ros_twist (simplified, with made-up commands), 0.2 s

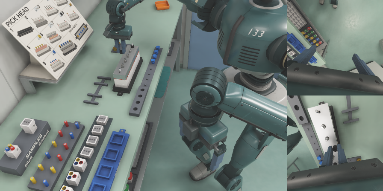R 361 -437 136, 0 0 -100, 71 -70 0, 15. L 466 229 265, 0 0 -100, 0 100 0, 110. Base. Camera 745 491 822, -33 -63 -70, -86 51 -6

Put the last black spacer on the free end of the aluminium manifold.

right_twist: {linear: {x: 0.122, y: 0.199, z: 0.055}, angular: {x: 0.00, y: 0.00, z: 0.00}}
right_gripper: {position: 0.007}
left_twist: {linear: {x: 0.000, y: 0.000, z: 0.000}, angular: {x: 0.00, y: 0.00, z: 0.00}}
left_gripper: {position: 0.110}
cmd_vel: {linear: {x: 0.000, y: 0.000}, angular: {z: 0.00}}
